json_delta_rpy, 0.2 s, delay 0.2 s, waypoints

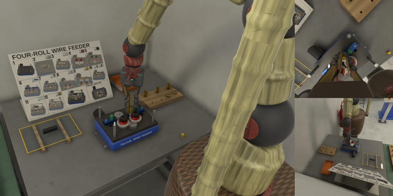R 536 81 111, 0 0 -100, -58 -82 0, 14. Base. Camera -198 441 726, 71 -42 -57, -46 -88 8

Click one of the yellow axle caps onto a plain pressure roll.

{"arm": {"position": {"x": -0.1, "y": -0.1, "z": -1.8}, "rotation": {"roll": -0.1, "pitch": -0.1, "yaw": -0.9}, "grip": 0.06}, "base": {"forward": 0.6, "left": -0.4, "turn_left": 0.0}}
